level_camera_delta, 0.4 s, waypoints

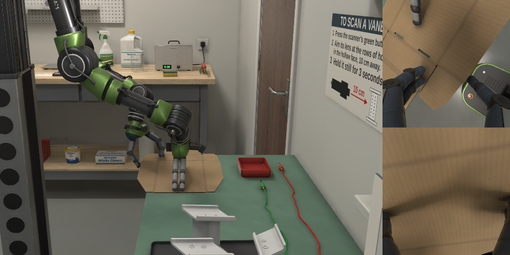R -32 581 1353, 1 100 -1, -5 -1 -100, 126, tips 0 -105 125, 12 104 127, -12 104 127. L -152 567 1523, 40 90 -17, -83 28 -48, 80, tips 0 49 146, 12 -48 147, -12 -48 147. Base. Camera 1397, 0 28 96, 100 0 0

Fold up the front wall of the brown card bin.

R498509500500500501500t500504503i500496503m500496503 L530457496500499506490t500500500i500500500m500500500 B500500500
